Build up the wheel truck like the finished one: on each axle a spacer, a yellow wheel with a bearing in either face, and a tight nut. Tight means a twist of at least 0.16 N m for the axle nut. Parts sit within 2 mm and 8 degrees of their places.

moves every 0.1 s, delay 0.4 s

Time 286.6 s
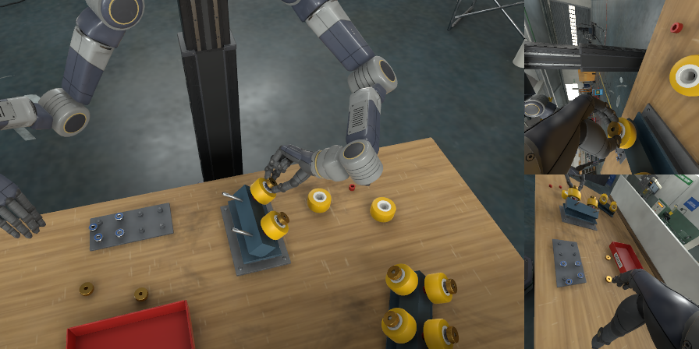C550 R370679376500600500586500449096t515488623i521606624m504606625r487607622l472604602e378666442 L505686402431570483526503404022t514472624i524435626m506434625r490457556l478459551e566654456

Lt500506500i500492500m500494500r500502503l500501501
Li500494500m500497500r500501503l501502505
Lr500502506l500501504
Li499500499r500501504l500501503
Li499501500l500500502
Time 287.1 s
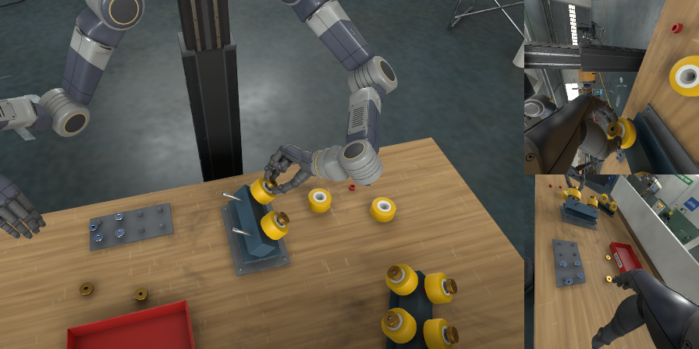C550 R370679376500600500586500449096t515488623i521606624m504606625r487607622l472604602e378666442 L505686402431570483526503404030t515475624i525431626m506430625r490457556l478459551e566654456

L500499502503496501500r500500502
L500499502507492502500r500500502l501500502
L501499502514486504500r500500502e500505507
L501500502521479505500r500500502l500500502
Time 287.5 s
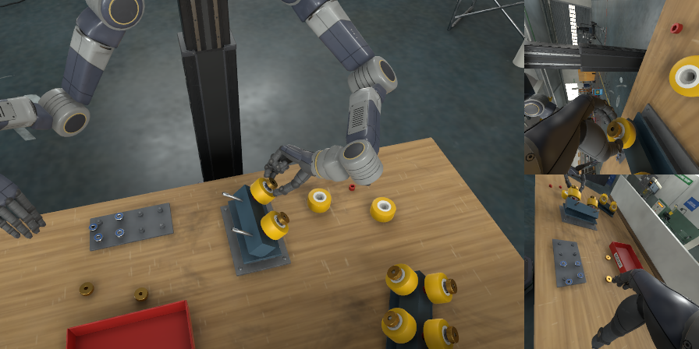C550 R370679376500600500586500449096t515488623i521606624m504606625r487607622l472604602e378666442 L506686402431570483526503404037t515479624i524426625m506427625r490459562l478460555e566654456

L501500501527472507500l500500502
L501499502531468508500e496521528
L501499502532466509500r500501501
L500500502533466509500
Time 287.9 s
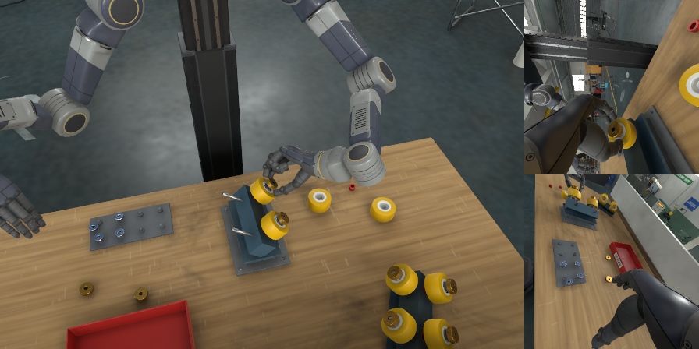C550 R370679376500600500586500449096t515488623i521606624m504606625r487607622l472604602e378666442 L505685402431570483538515409037t515479624i524427626m506427625r490459564l479461557e566656458

L500500502534466509500e487524542
L500500502534466509500
L500500502533466509500
L499500502533466508500e465521543
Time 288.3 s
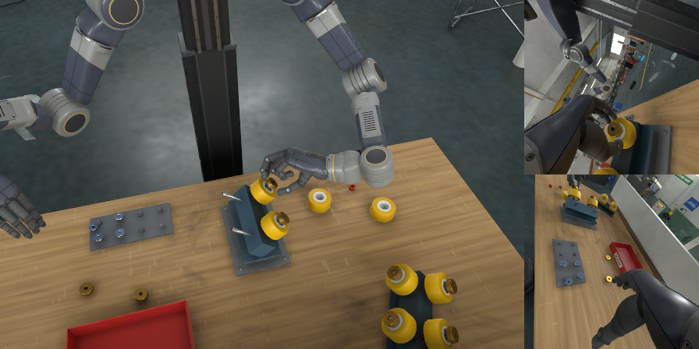C550 R370679376500600500586500449096t515488623i521606624m504606625r487607622l472604602e378666442 L506686402431570482570559460037t515479624i524427626m506427625r490460566l478461559e562668475

L499500502533467508500
L500499502531468508500
L501498501525474507500
L501498500517482504500e460506505
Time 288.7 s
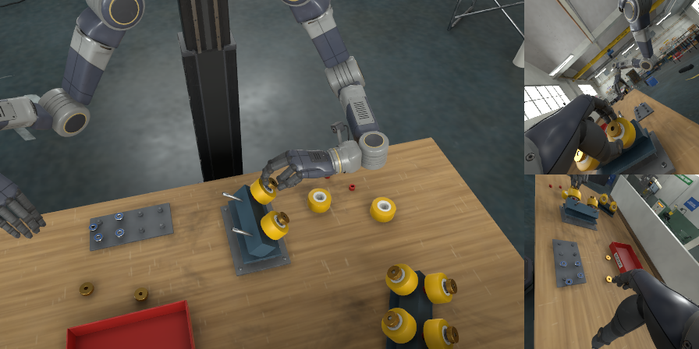C550 R370679376500600500586500449096t515488623i521606624m504606625r487607622l472604602e378666442 L506686402431570482566572523037t515479624i524427626m506427625r490460566l478461559e554676490

L501500501513488503500e473502502
L502500501511489503500e493500506
L502500501510489502500e516497514
L501500503510490502500e525495516
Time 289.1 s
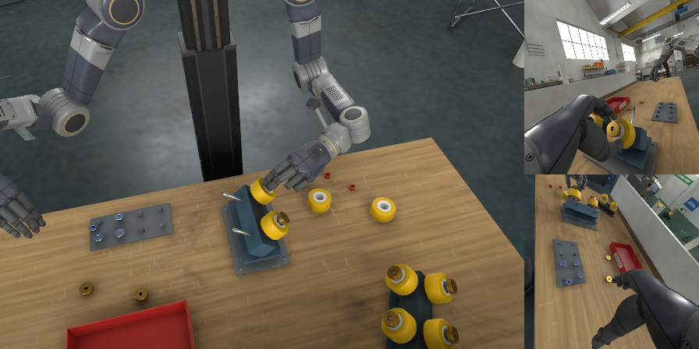C550 R370679376500600500586500449096t515488623i521606624m504606625r487607622l472604602e378666442 L505686402431570481531552580037t515479624i524427626m506427625r490460566l478461559e528683502

L500499502513487504500e524493514
L500500501520480505500
L499500500525475506500
L499499500527472507500e496503493
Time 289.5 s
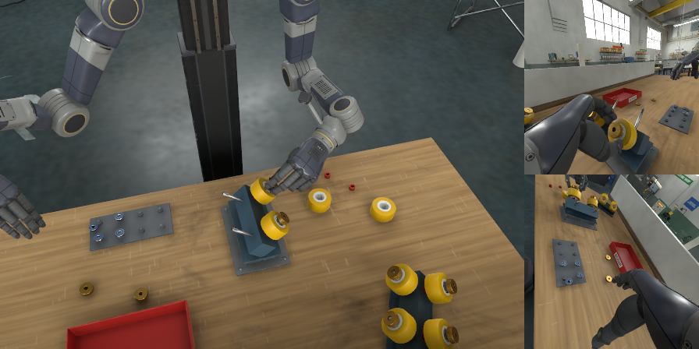C550 R370679376500600500586500449096t515488623i521606624m504606625r487607622l472604602e378666442 L506686402431570481514538591037t515479624i524427626m506427625r490460566l478461559e531682507

L500498500527471508500e490505483
L502499500525473507500e466508475
L502499500520479505500
L500501502516484504500e421500470
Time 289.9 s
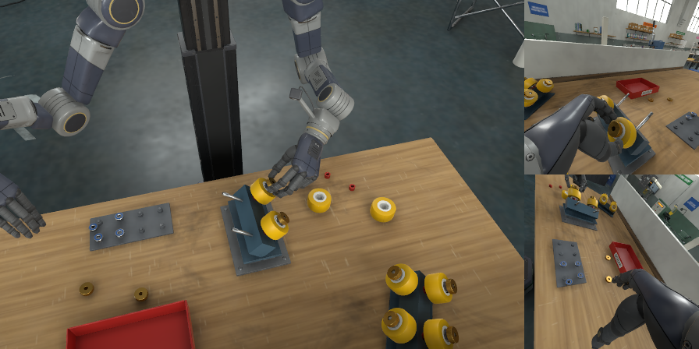C550 R370679376500600500586500449096t515488623i521606624m504606625r487607622l472604602e378666442 L505686402432571482482507598037t515479624i524427626m506427625r490460566l478461559e535681509

L498502504516486504500
L498501503516486504500
L501500501518482504500e451483467
L502500501521478505500e444473460
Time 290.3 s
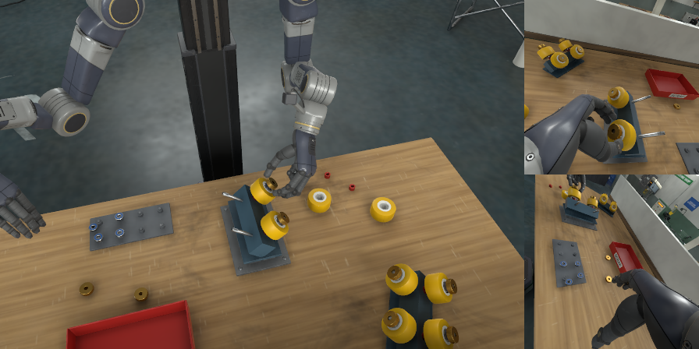C550 R370679376500600500586500449096t515488623i521606624m504606625r487607622l472604602e378666442 L506685401432570481451475584037t515479624i524427626m506427625r490460566l478461559e520684500

L500499501519481505500e452471464
L499499500514487503500e465473473
L500500501508493501500e479481484
hold
